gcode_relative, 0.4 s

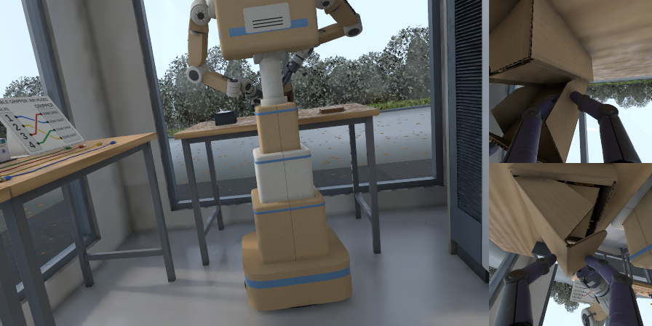R 307 -78 1000, 11 64 -76, -99 0 -14, 44, tips 0 -30 146, 0 31 147. L 333 25 925, 77 -44 -47, 49 87 -1, 2, tips 0 7 146, 0 -12 147. Base. Camera -1686 169 1004, 98 0 -20, -2 -99 -13

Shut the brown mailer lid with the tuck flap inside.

T1 G91 G1 X-1.7 Y-0.2 Z-10.8 A0.2 B-5.1 C0.0 S42.5
T2 G91 G1 X-34.8 Y11.2 Z-3.9 A0.0 B0.0 C0.0 S28.3
T2 M100 (thumb) 0.0 17.4 0.0
T2 M100 (index) 0.0 -8.9 0.3
